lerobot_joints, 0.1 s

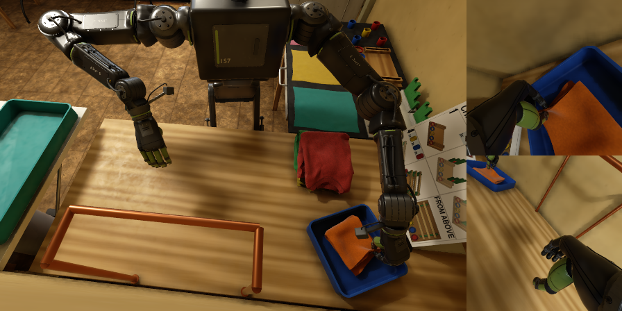R joints 53 92 -71 143 47 -44 53, 346 -257 153, 6 11 -99, 96 28 8, 50, tips 15 14 124, 21 79 125, 4 80 125, -13 80 121, -27 82 110. L joints 74 34 -85 43 61 -56 38, 660 388 50, -16 3 -99, -91 -38 14, 0, tips 10 -40 122, 17 -54 124, 7 -45 63, -10 -43 56, -22 -41 51. Torso joints 443. Base. Camera 759 -53 812, -52 3 -86, 5 100 0
{"right_j1.pos": 53.0, "right_j2.pos": 92.4, "right_j3.pos": -71.2, "right_j4.pos": 143.2, "right_j5.pos": 46.8, "right_j6.pos": -43.8, "right_j7.pos": 52.7, "right_grip.pos": 52, "right_thumb_x.pos": 14.5, "right_thumb_y.pos": 14.4, "right_thumb_z.pos": 124.4, "right_index_x.pos": 21.2, "right_index_y.pos": 79.2, "right_index_z.pos": 125.4, "right_middle_x.pos": 3.9, "right_middle_y.pos": 79.7, "right_middle_z.pos": 125.5, "right_ring_x.pos": -12.6, "right_ring_y.pos": 79.8, "right_ring_z.pos": 121.4, "right_little_x.pos": -27.4, "right_little_y.pos": 82.0, "right_little_z.pos": 109.5, "left_j1.pos": 73.8, "left_j2.pos": 34.0, "left_j3.pos": -85.1, "left_j4.pos": 42.7, "left_j5.pos": 61.4, "left_j6.pos": -56.0, "left_j7.pos": 38.5, "left_grip.pos": 0, "left_thumb_x.pos": 9.8, "left_thumb_y.pos": -40.2, "left_thumb_z.pos": 122.2, "left_index_x.pos": 17.0, "left_index_y.pos": -53.8, "left_index_z.pos": 123.9, "left_middle_x.pos": 6.6, "left_middle_y.pos": -44.9, "left_middle_z.pos": 62.9, "left_ring_x.pos": -10.2, "left_ring_y.pos": -43.2, "left_ring_z.pos": 55.9, "left_little_x.pos": -21.8, "left_little_y.pos": -41.4, "left_little_z.pos": 50.9, "t1.pos": 442.7, "forward.pos": 0.0, "left.pos": 0.0, "turn_left.pos": 0.0}

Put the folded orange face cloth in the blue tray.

{"right_j1.pos": 53.0, "right_j2.pos": 92.4, "right_j3.pos": -71.2, "right_j4.pos": 143.2, "right_j5.pos": 46.8, "right_j6.pos": -43.8, "right_j7.pos": 52.7, "right_grip.pos": 52, "right_thumb_x.pos": 14.6, "right_thumb_y.pos": 14.1, "right_thumb_z.pos": 124.4, "right_index_x.pos": 21.2, "right_index_y.pos": 79.4, "right_index_z.pos": 125.4, "right_middle_x.pos": 3.9, "right_middle_y.pos": 79.8, "right_middle_z.pos": 125.5, "right_ring_x.pos": -12.5, "right_ring_y.pos": 80.1, "right_ring_z.pos": 121.5, "right_little_x.pos": -27.4, "right_little_y.pos": 82.2, "right_little_z.pos": 109.5, "left_j1.pos": 74.5, "left_j2.pos": 33.5, "left_j3.pos": -85.7, "left_j4.pos": 42.2, "left_j5.pos": 60.7, "left_j6.pos": -57.7, "left_j7.pos": 39.2, "left_grip.pos": 0, "left_thumb_x.pos": 18.5, "left_thumb_y.pos": -66.4, "left_thumb_z.pos": 110.0, "left_index_x.pos": 21.5, "left_index_y.pos": -29.1, "left_index_z.pos": 110.8, "left_middle_x.pos": 6.6, "left_middle_y.pos": -45.0, "left_middle_z.pos": 63.0, "left_ring_x.pos": -10.3, "left_ring_y.pos": -43.5, "left_ring_z.pos": 55.7, "left_little_x.pos": -21.3, "left_little_y.pos": -41.2, "left_little_z.pos": 51.4, "t1.pos": 442.7, "forward.pos": 0.0, "left.pos": 0.0, "turn_left.pos": 0.0}
